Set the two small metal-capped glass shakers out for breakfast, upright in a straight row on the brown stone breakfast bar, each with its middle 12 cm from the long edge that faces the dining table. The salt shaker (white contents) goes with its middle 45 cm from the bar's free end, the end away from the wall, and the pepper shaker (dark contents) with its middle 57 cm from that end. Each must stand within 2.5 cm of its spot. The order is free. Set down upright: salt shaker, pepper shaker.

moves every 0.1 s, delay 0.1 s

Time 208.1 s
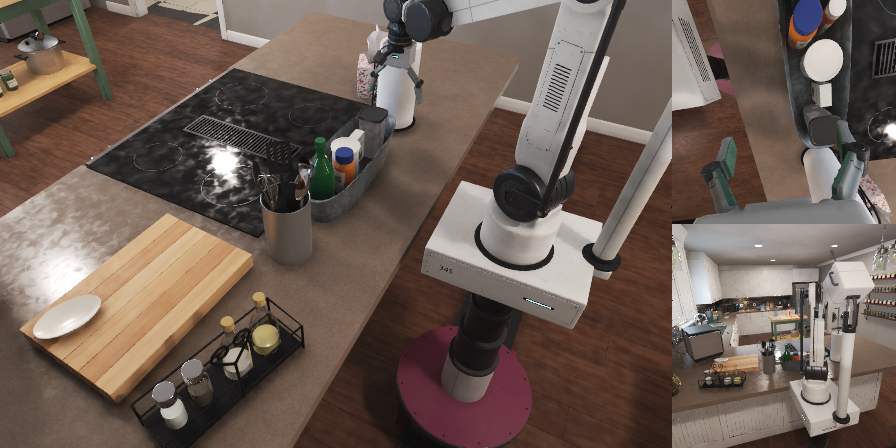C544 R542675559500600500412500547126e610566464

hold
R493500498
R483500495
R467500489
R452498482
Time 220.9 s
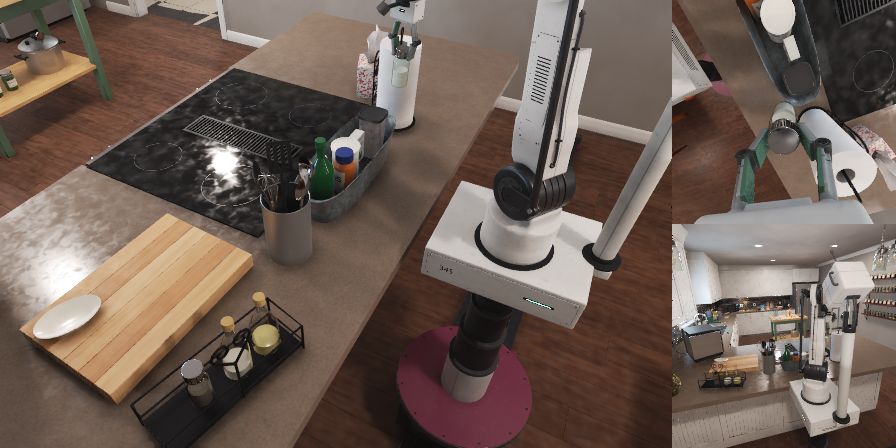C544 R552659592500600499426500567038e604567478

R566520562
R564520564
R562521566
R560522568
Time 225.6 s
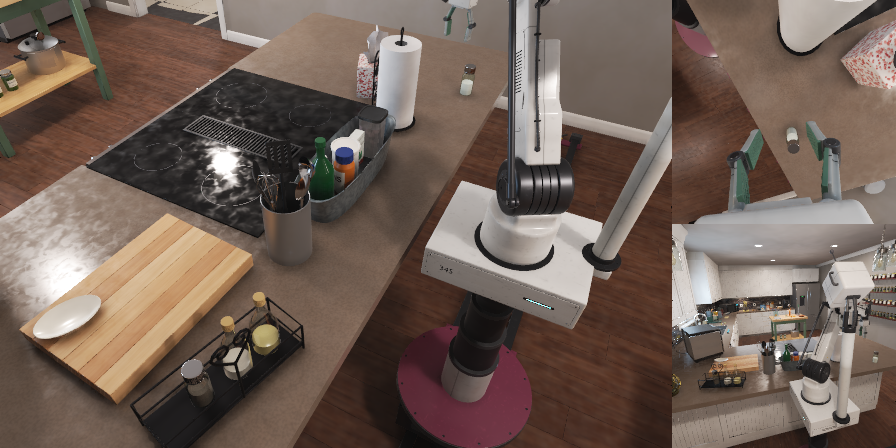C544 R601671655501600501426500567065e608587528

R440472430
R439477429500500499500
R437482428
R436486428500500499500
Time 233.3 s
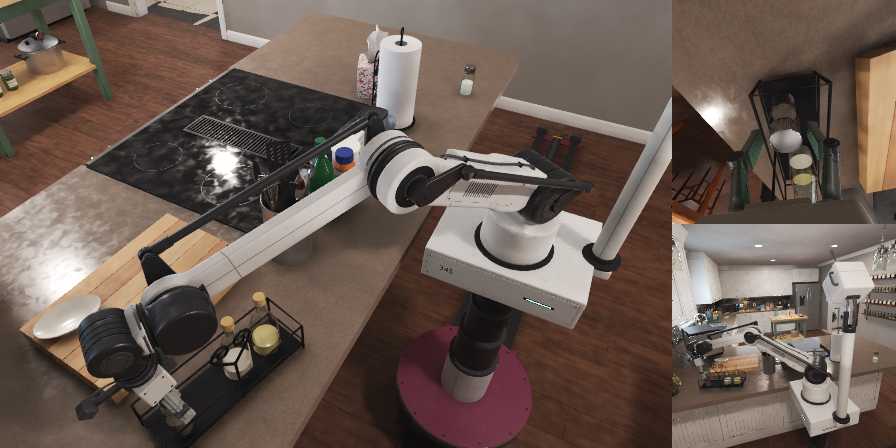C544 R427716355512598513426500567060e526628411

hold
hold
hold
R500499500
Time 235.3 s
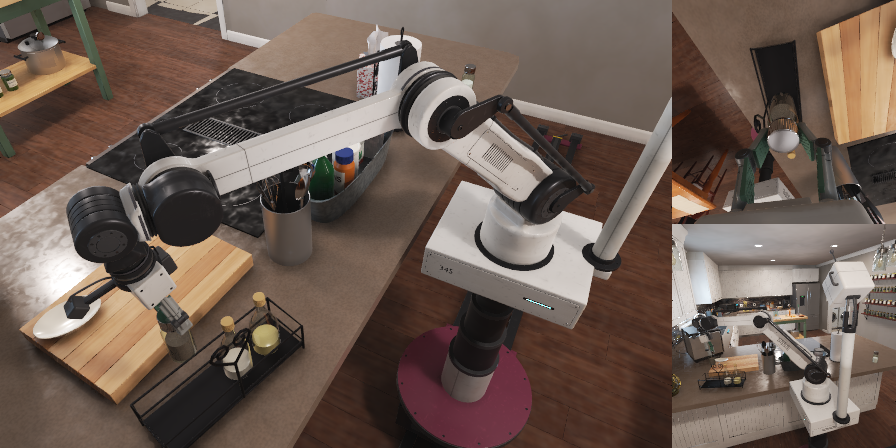C544 R433672370512598513426500567038e538603423

hold
R503493509
R507485519
R514475534
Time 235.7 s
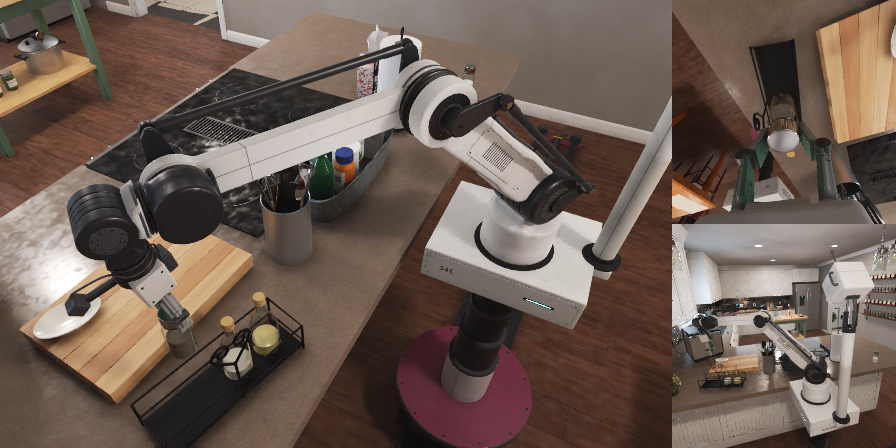C544 R433671372512598513426500567038e538603424

R519467547
R524462559
R528458568
R530458573
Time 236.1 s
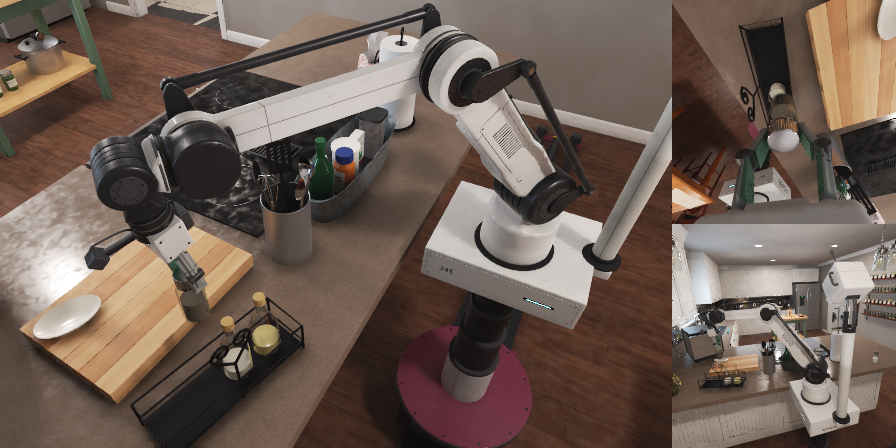C544 R439661387512599513426500567038e546593432

R531459575
R531461576
R531462578
R532464579
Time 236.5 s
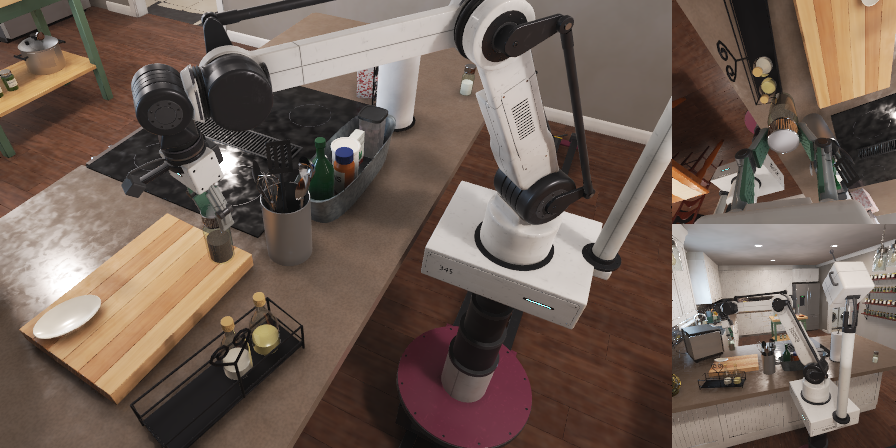C544 R449648411512599512426500567038e560580444

R532467580
R533470580
R533473581
R534477582
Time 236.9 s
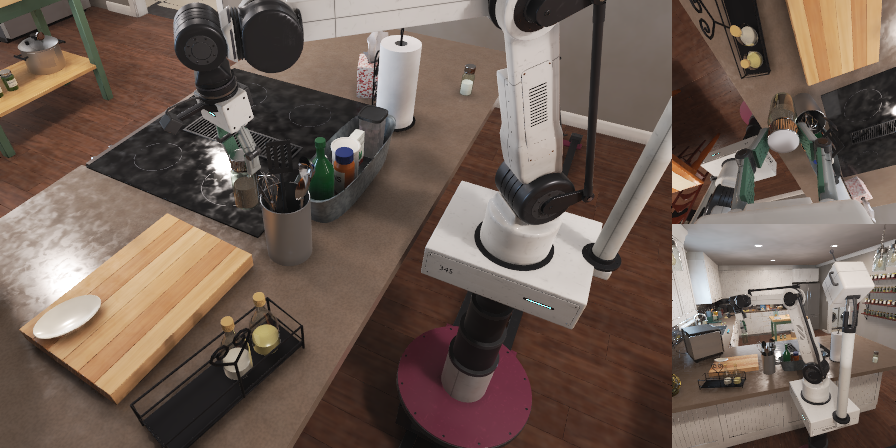C544 R459637436512599512426501567038e575572455

R534481583
R534486583
R534490584
R534495585
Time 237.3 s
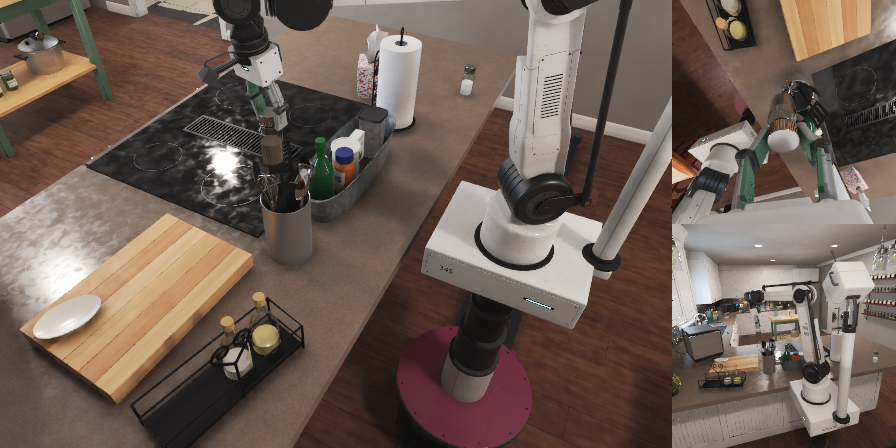C544 R470631463512599512426501567038e589568461

R535499585
R534505585
R534509584
R533513584
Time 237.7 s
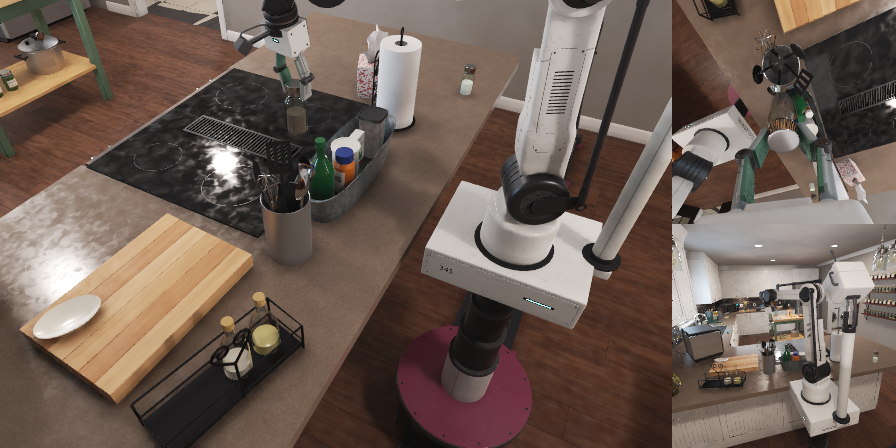C544 R481631490512599512426501567038e600567464

R533516584
R533518584
R534520583
R536523582
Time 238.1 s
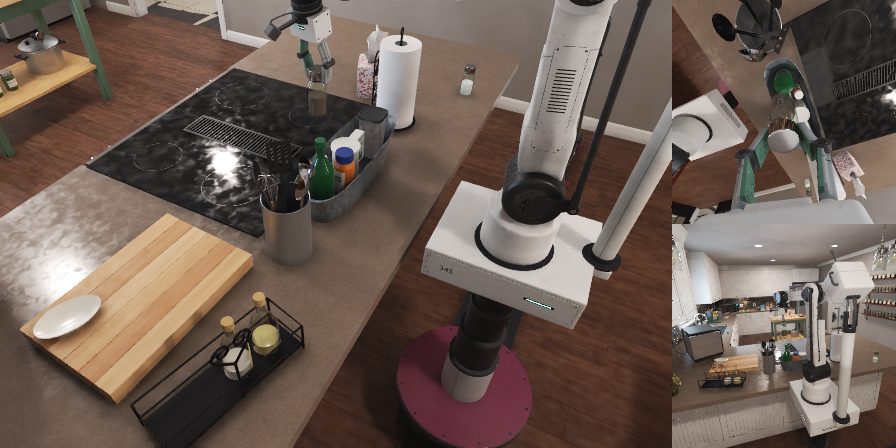C544 R493637520512599512426501567038e604566466

R539524580
R542525578
R545525576
R549525574
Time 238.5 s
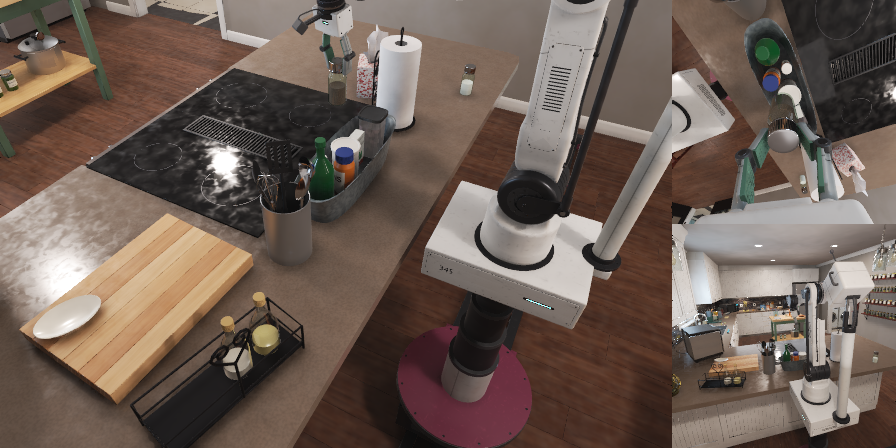C544 R504644542512599512426501567038e605566467

R552525572
R556525569
R559524566
R563523564
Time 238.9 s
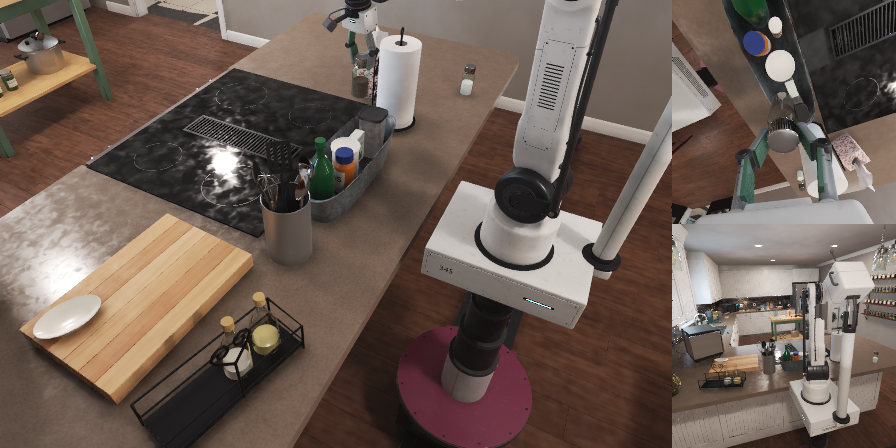C544 R521652565512599512426501567038e604567470

R565522561
R567521560
R568520558
R569520558
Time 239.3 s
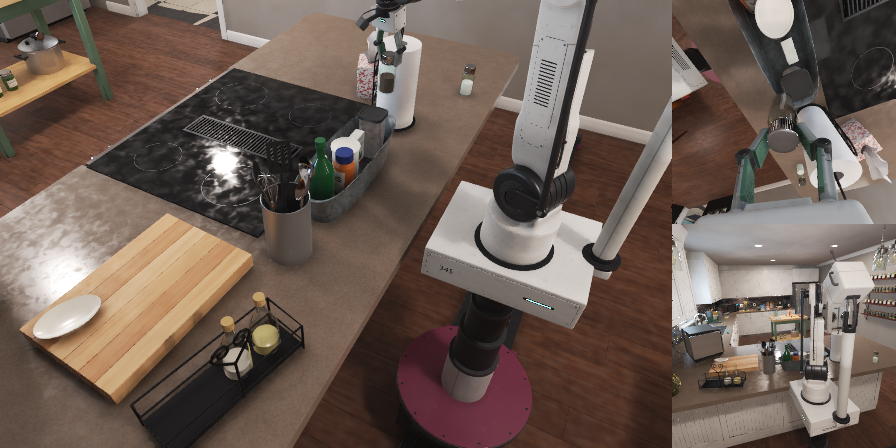C544 R545660587511599512426500567038e604567475

R570521557
R569522558
R568524559
R566526560
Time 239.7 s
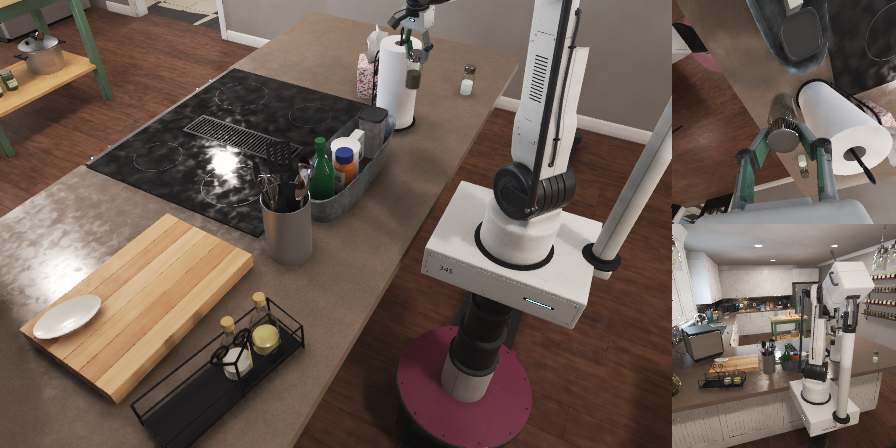C544 R564666602511599512426500567038e603568481

R564527561
R561530563
R558532565
R556535566
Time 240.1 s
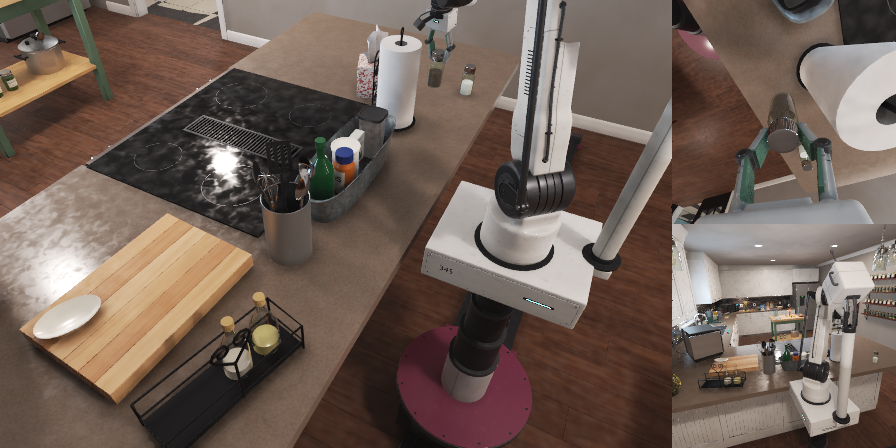C544 R584675622512599512426500567038e603571495

R554538566
R551541566
R548546565
R544552562
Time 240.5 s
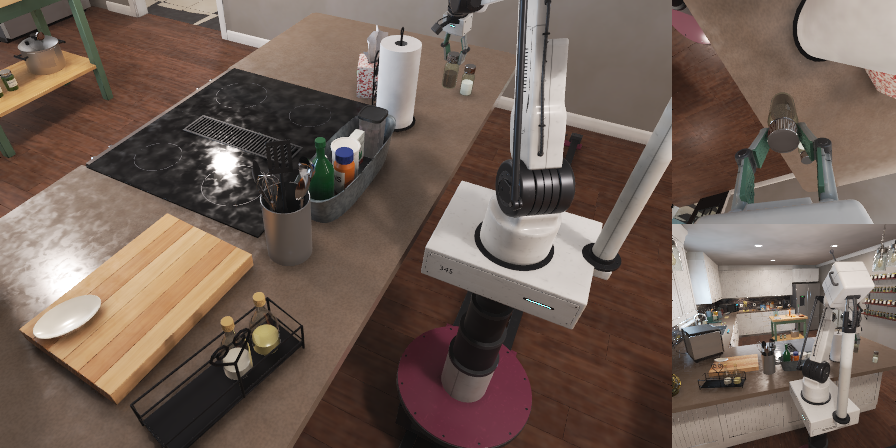C544 R601687642512599512426501567038e605579515

R539558556
R530560545
R521560532
R512550518
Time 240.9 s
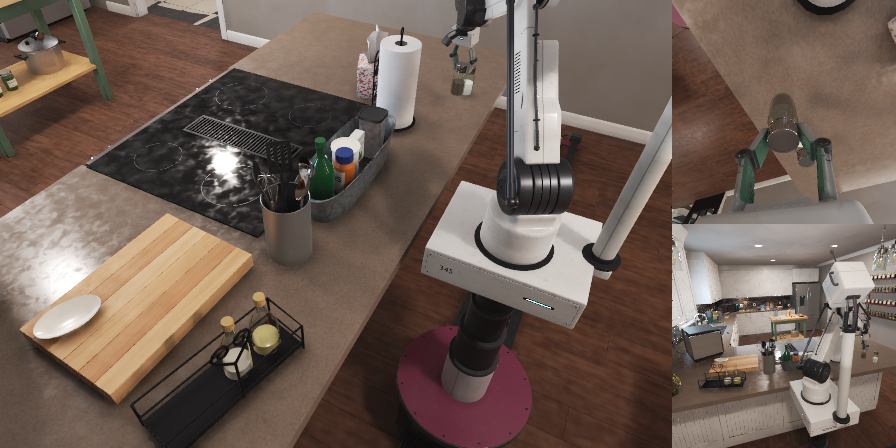C544 R614707661512599512426501567038e609595538

R506540508
R502528503
R500520501
hold
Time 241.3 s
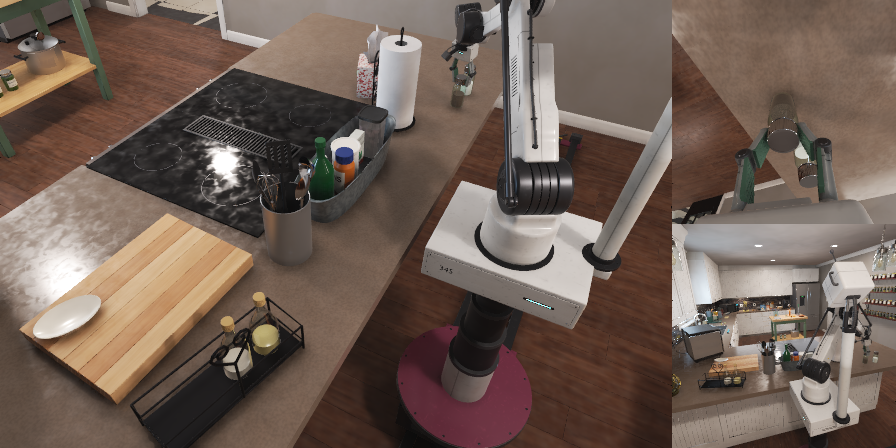C544 R616718663512598513426500567038e610600544

R500506500
hold
hold
R500500500500500500526
hold
